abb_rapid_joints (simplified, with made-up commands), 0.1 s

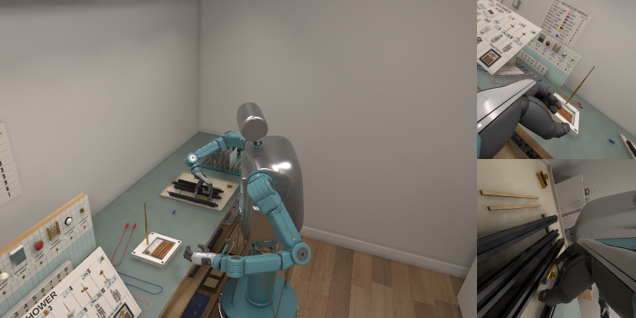R joints 58 62 -70 105 116 -80 -145, 352 -216 23, 14 53 -84, -97 25 0, 42, tips 15 8 125, 15 85 126, 6 44 74. L joints -29 15 38 126 101 -53 11, 348 303 111, 36 -89 -26, -93 -38 0, 31, tips 15 -23 125, 21 -70 125, 4 -70 125. Torso joints 251. Base. Camera 234 1442 1125, -4 -89 -46, -100 1 6
T_ROB_R: MoveAbsJ [57.9,62.0,-70.1,105.1,115.7,-80.0,-144.9], v10, fine, tool0;
T_ROB_R: g_MoveTo 41.7;
T_ROB_R: Set_thumb [15.2,7.8,124.6];
T_ROB_R: Set_index [15.2,85.3,125.5];
T_ROB_R: Set_middle [6.1,43.6,74.1];
T_ROB_L: MoveAbsJ [-28.5,14.5,37.8,126.3,100.8,-53.2,11.4], v10, fine, tool0;
T_ROB_L: g_MoveTo 31.2;
T_ROB_L: Set_thumb [15.4,-23.3,124.7];
T_ROB_L: Set_index [20.9,-69.5,125.1];
T_ROB_L: Set_middle [4.3,-69.6,125.2];
Set_torso [251.1];
Set_base [0.0,0.0,0.0];

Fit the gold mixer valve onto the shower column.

T_ROB_R: MoveAbsJ [57.8,61.8,-70.1,104.5,115.7,-80.1,-145.3], v30, fine, tool0;
T_ROB_R: g_MoveTo 42.0;
T_ROB_R: Set_thumb [15.1,7.8,124.6];
T_ROB_R: Set_index [15.2,85.1,125.5];
T_ROB_R: Set_middle [6.2,43.7,74.3];
T_ROB_L: g_MoveTo 31.1;
T_ROB_L: Set_thumb [15.6,-23.3,124.7];
T_ROB_L: Set_index [20.9,-69.8,125.2];
T_ROB_L: Set_middle [4.3,-69.3,124.8];
Set_base [0.0,0.2,0.0];
